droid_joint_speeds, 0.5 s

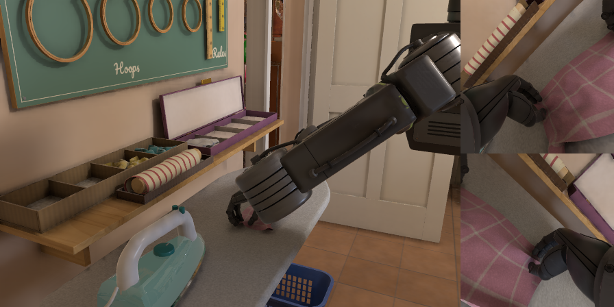R joints 47 38 -84 111 14 -75 82, 466 -98 891, 1 0 -100, 100 -2 1, 17, tips 13 27 102, 18 56 104, 3 59 104, -11 57 102, -23 59 92. L joints 50 38 -87 111 14 -74 83, 465 94 891, 2 1 -100, -100 0 -2, 16, tips 13 -28 102, 17 -55 104, 3 -58 104, -11 -56 102, -23 -58 92. Torso joints 835. Base. Camera 37 911 1366, 48 -82 -30, -87 -50 0

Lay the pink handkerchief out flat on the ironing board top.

[0.01, -0.01, 0.01, -0.04, 0.01, 0.03, -0.02, 1.00, 0.000, 0.007, -0.001, 0.000, -0.007, -0.002, 0.000, -0.008, 0.000, 0.000, -0.008, 0.000, 0.000, -0.011, 0.000, 0.00, -0.02, 0.01, -0.05, 0.01, 0.04, -0.02, 1.00, 0.000, -0.003, 0.002, 0.001, 0.009, 0.001, 0.000, 0.010, 0.001, 0.000, 0.011, 0.000, 0.000, 0.011, 0.000, 0.001, 0.000, 0.000, 0.000]
